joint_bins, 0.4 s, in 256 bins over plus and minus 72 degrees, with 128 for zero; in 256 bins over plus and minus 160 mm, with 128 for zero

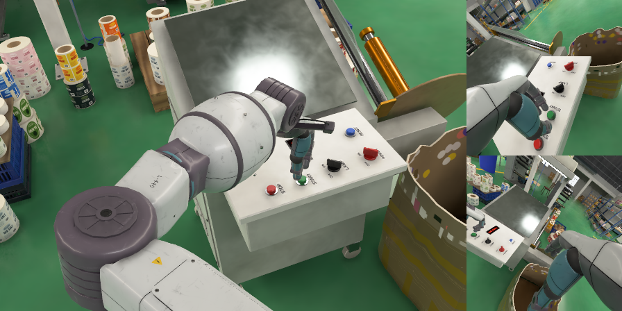R joints 109 59 -36 118 -110 105 -136, 677 -313 1106, 0 0 -100, 100 0 0, 119, tips 21 -14 152, 30 130 154, 6 130 155. L joints 134 38 -106 93 86 -52 22, 832 80 826, -11 9 -99, -79 59 14, 24, tips 21 -35 153, 30 -80 155, 5 -80 154. Torso joints 288. Camera 108 396 1581, 73 -16 -66, -31 -94 -11

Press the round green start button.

128 128 128 128 128 128 128 255 128 128 128 128 128 128 128 128 128 126 128 127 128 125 128 130 53 128 128 128 128 128 128 128 128 128 128
